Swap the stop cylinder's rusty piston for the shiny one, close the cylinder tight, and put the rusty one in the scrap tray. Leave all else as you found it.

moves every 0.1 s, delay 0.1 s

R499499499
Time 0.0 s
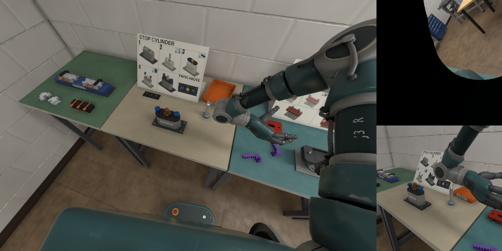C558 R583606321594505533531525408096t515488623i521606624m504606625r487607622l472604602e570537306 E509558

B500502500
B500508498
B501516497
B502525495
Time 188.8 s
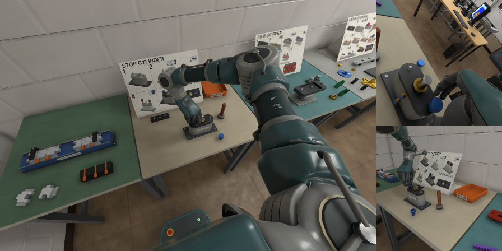C555 R501636355500600500578500437034t515523624i524571625m506571625r490540566l478539559e542556332 E480555

Rt500503500i500498500m500497500
Rt500505500i500496500m500495500
R499499499500499500500
Rt500504500i500496500m500495500
Rt500504500i500496500m500495500
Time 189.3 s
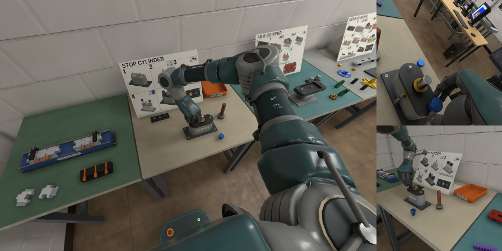C555 R501636355500600500578500438025t515527624i524568625m506567625r490540566l478539559e542555332 E480555

Rt500504500i500496500m500495500
Rt500499500i500496500m500500499
Rt500504499i500499500m500498499
Rt501511497i499497499m500495498r500501498l501501498
Rt501515496i499495498m499492498r500500497
R500500498500505500500t501511497i499495498m499494498l501501497
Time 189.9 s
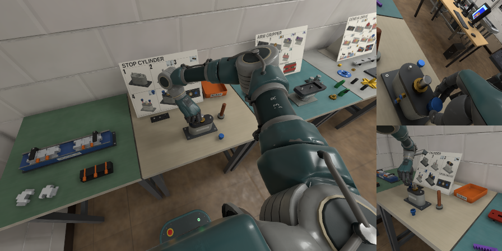C555 R501636355500600500578500438020t515530624i524565625m507564625r490540565l479539558e542555332 E480555

R500500498501525500500t501511497i499494499m500493498r500500497
R500500498501545500500m500494498r500500497l500500498e512510498
R500500498500555500500l500500498
R500500499500556500500t501513496i499494498m500494497r500500497l500500498e524509496
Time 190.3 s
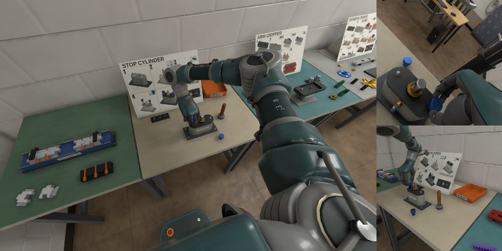C555 R501637355500600500547500412019t515530624i524564625m506563625r490540561l479540556e545558332 E480555

R500500499500557500500t501515496i499493498m500493498l500501498
R500500498500557500500t502517495m500492497r500501497l500501498e538502491
R500500498500557500500i499493498l500501498
R500500498500557500500r500501498l500501498
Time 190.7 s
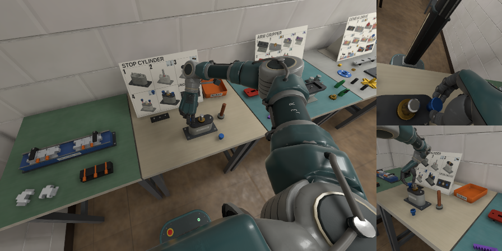C555 R501636355500600500470500405018t515530624i524564625m506563625r490541558l478541553e557560329 E480555

R500500498501557500500r500501498e548497480
R500500498501557500500
R499500498501557500500e543489476
R499500498501555500500r500502499
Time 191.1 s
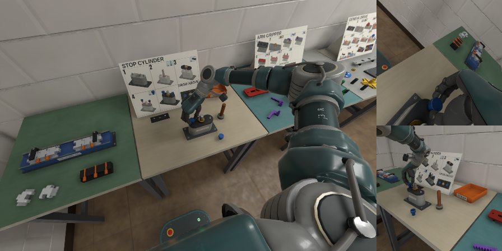C555 R501636355501600500411501455018t515530624i524564625m506563625r490542556l478542551e575558322 E480555

R499500499501545500500
R499500499501535500500e513484492
R499500499501530500500
R499500499501528500500e500476499
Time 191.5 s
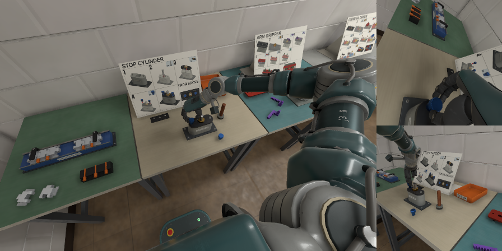C555 R500637356501600500401501513018t515530624i524564625m506563625r490543556l478542551e585553316 E480555

R499500498501526500500e500483499
R499500498500524500500e502496498
R499501498500524500500e508510495
R499501499500524500500e510521494
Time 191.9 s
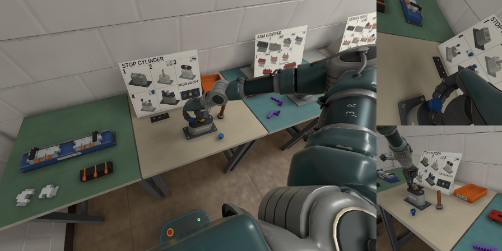C555 R501636355500600500410500543018t515530624i524564625m506562625r490543556l478542551e586546315 E480555

R499501499501526499500
R499501499500532499500
R499500499501539499500
R499500499501545500500
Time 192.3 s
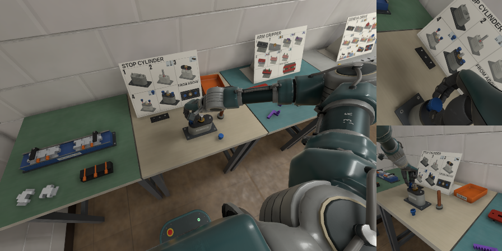C555 R500636355500600499437501577018t515530624i524564625m506562625r490543556l478542551e588554314 E480555

R498500500501552500500
R498500500500556500500e466515522
R498500500500558499500
R498500500500558498500
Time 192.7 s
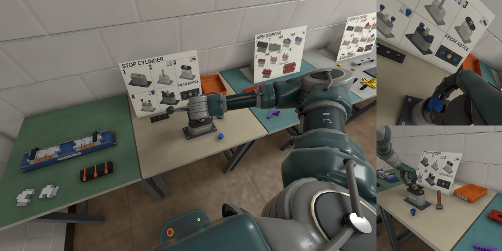C555 R500637355499600499503501600018t514530624i524563625m506562625r490543556l478542551e580561319 E480555

R499500499500558498500t505518495m500494498e454518519
R499500499500558499500
R499500499500558499500e461516511
R499501499500557499500e462503511
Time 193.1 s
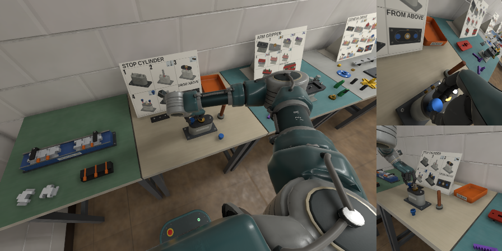C555 R501637355499600500574501567018t513529624i524563625m507563625r490543556l478542551e563568327 E480555

R499501499499557498500e463486512
R499500499499546499500e470481510
R499500499499525499500t507517495m499492497
hold
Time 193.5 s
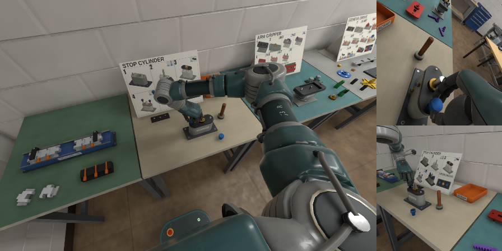C555 R501636355500600500600500505018t514530624i524564625m507564626r490543556l478542551e550565331 E480555

hold
hold
R499499499500497500500t504513496i499494498m500494498
R499497500500494500500t501504499i500498499m500498499e501490501
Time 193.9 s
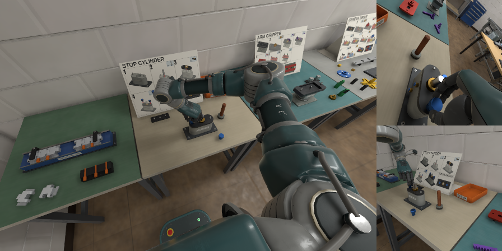C555 R501636355500600500600500503018t515530624i524564625m506563625r490543556l478542551e549564331 E480555

R499494500500488500500t500499500i500501500m500501500e501483502
R499492500499480500500t499499500e505481501
R499493499499465500500t500498500i500502500m500502500
R499496498500452500500t500498500i500503500m500502499
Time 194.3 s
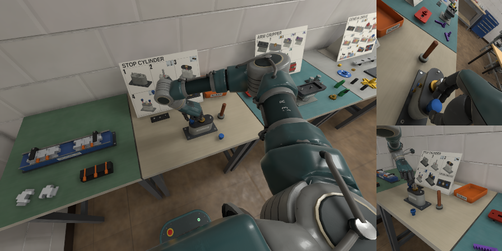C555 R501635355500600500597500524021t515529624i524565625m506565626r490543556l478542551e549559331 E480555

R499499497500444500500t500494500i500506500m500506499r500499501l500499501
R500499498500442500500r500499502l500500503
R500499498500442500500r500498506l501498505
R500499499500443500500r500499504l501499503e546489481
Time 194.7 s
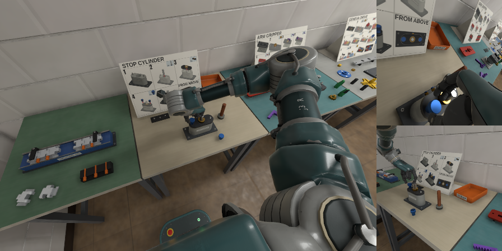C555 R501634355500600500552500585032t515523624i524571625m506571625r490542557l478541553e561554329 E480555

R500499499500443500500m501500500r500499507
R500500499500443500500r500499505l501499503e543490476
R500500498500443501500
R500500498500445501500e528487480
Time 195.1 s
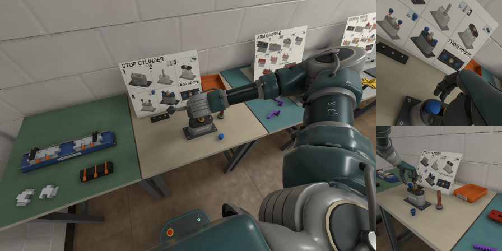C555 R500634355501600500475501597033t515523624i524571625m507571625r490540565l479539557e578550321 E480555

R500499500500456501500l500500502
R499499501500469501500
R499499500500477501500e497482500
R499500498500478501500
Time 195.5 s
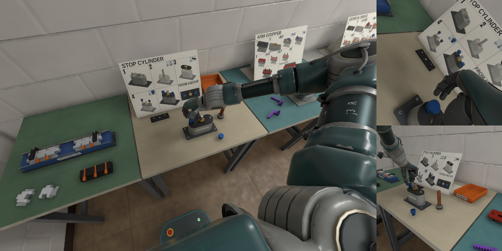C555 R500634355500600500427500568033t515523624i524571625m507571625r490540566l479539559e585544316 E480555

R500499498499478500500e485474506
R500499499500480500500e487482505
R500499501501482500500e496497502
R499500499500484500500
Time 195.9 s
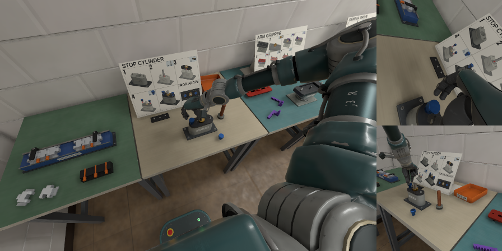C555 R500634355500600500411500545033t515523624i524571625m507571625r490540566l479539560e581536317 E480555

R499500497499484500500
R499500497500483500500e514531495
R499499498500483500500
R499499498500483500500e506526498
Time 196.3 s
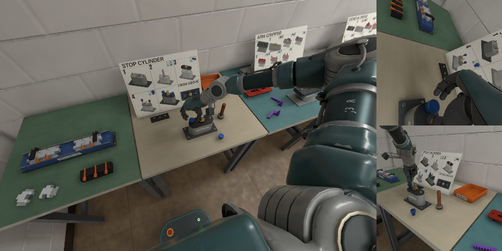C555 R500634355500600500403500526033t515523624i524571625m507571625r490540566l479539560e584543316 E480555

R499499498500474500500
R500500498500461500500
R499500498500451501500e481533512
R499500498500446501500
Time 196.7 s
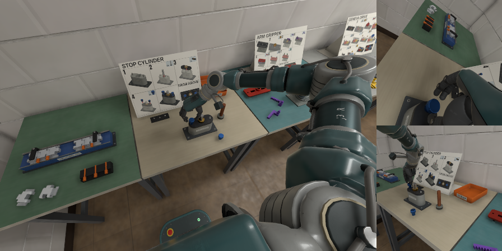C555 R500634355501600500402500481033t515523624i524571625m507571625r490540566l479539560e583553317 E480555

R499500498500443500500
R498498499500442500500e453507523
R498499498500442500500
R499499499500442500500e449499519
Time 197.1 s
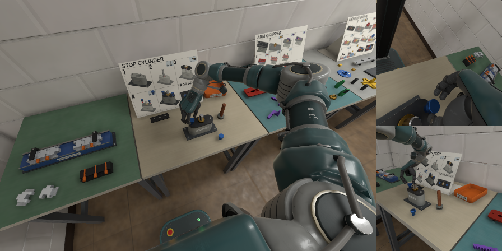C555 R500634355499600500444500417033t515523624i524571625m507571625r490540566l479539560e570561324 E480555

R500499498500442499500e450494516
R500499499501442499500
R500499499501442499500e461492509
R500499500501442499500
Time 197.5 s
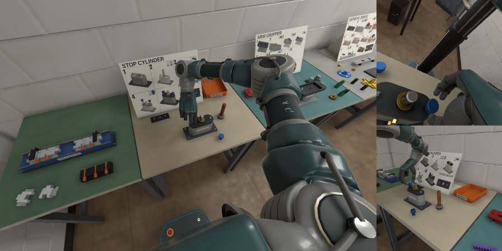C555 R500634354498600499521499402033t515523624i524571625m507571625r490540566l479539560e552560330 E480555

R500500500502448499500
R501505500502461499500e486494502
R502508500501477499500
R501505500501490499500
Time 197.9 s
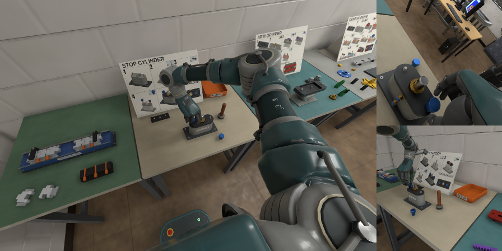C555 R501635355499600499572500431033t515523624i524571625m507571625r490540566l479539560e544557332 E480555

hold
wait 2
R499499499t500502500i500499500m500499500
Rt500505500i500496500m500496500
hold
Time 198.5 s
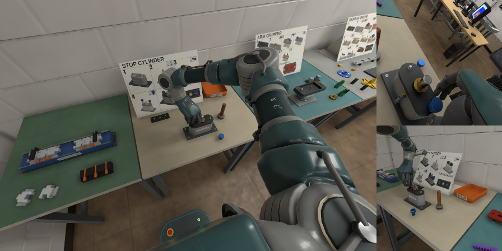C555 R501637355500600500578500438033t515523624i524571625m507571625r490540566l479539560e542557332 E480555

Rt500504500i500496500m500496500
Rt500504500i500496500m500496500
Rt500504500i500496500m500496500
Rt500501500i500496500m500496500
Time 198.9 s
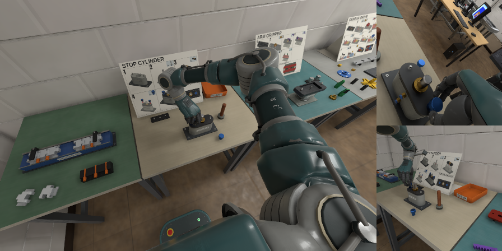C555 R501637355500600500578500438022t515528624i524566625m507565625r490540566l479539560e542557332 E480555

Rt500503499i500499500m500499500
Rt501509498i499497499m499497499r500500498l500500498
Rt501516495i499494498m499494497r500500497
R499499499500502500500t501517495i499493498m499493497l501500497
R500499498500521500500t501517495i499491498m500492497r500500497l501501497
R500499498500543500500r500500497
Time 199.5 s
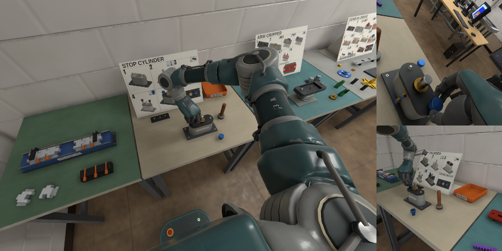C555 R501637355500600500578500437019t515531624i524565625m506564625r490540563l479539557e542557332 E480555

R500500498500556500500t502516495l500500498e518511497
R500500498500558500500r500500497l500500498
R500500498500559500500e533505493
R500500498500559500500r500501497l500501498
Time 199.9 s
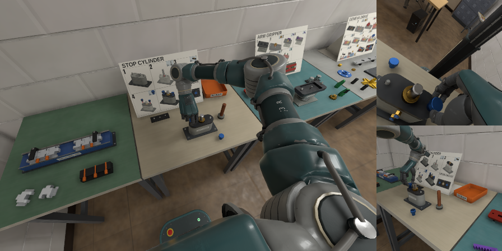C555 R501636355500600500521500402018t515530624i524564625m506564625r491540560l479540554e549560331 E480555

R500500498500559500500
R499500498501559500500e548499483
R499500498501559500500r499501499l500501498
R499500498501559500500e547492477
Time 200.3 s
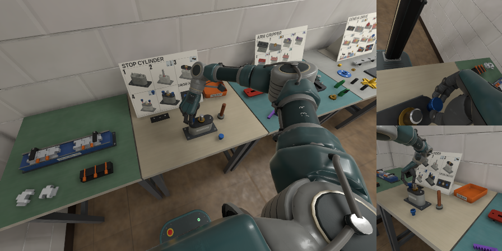C555 R501637355500600500442500419018t514530624i524564625m506563625r491541557l479540552e567561326 E480555

R499500498500556500500
R499500499500552500500t503517495r500501499
R499500499501544500500e523483485
R499500499501535500500
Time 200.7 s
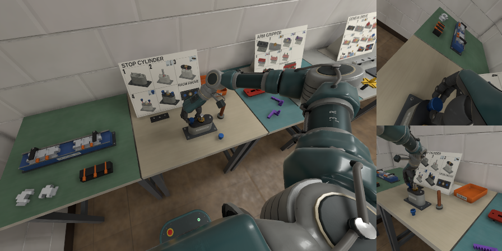C555 R500636355501600499401501483018t515530624i524563625m506563625r490542556l478541551e583557317 E480555

R499500499501528500500
R499500499500525500500e502483498
R499500499500524500500
R498500499500524500500e501493499
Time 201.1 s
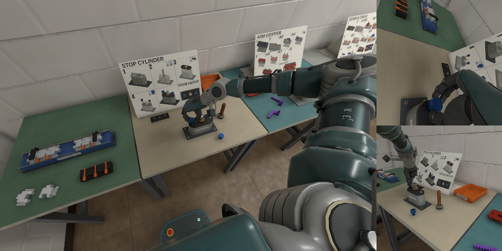C555 R500637355500600500404500526018t515530624i524563625m506563625r490542556l478541551e586550315 E480555

R499500499500525500500
R499500499500525499500
R499500499501525499500
R499500499501527500500
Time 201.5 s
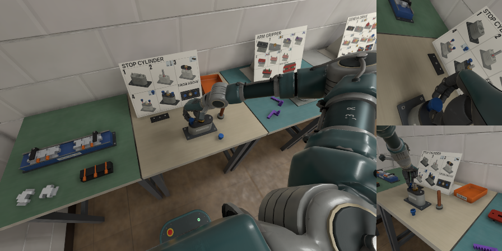C555 R500637355500600499418500557018t515530624i524563625m506563625r490542556l478541551e587549315 E480555

R499500500501535500500
R499500500500543500500
R499500500500551499500e478513516
R498500500500556499500
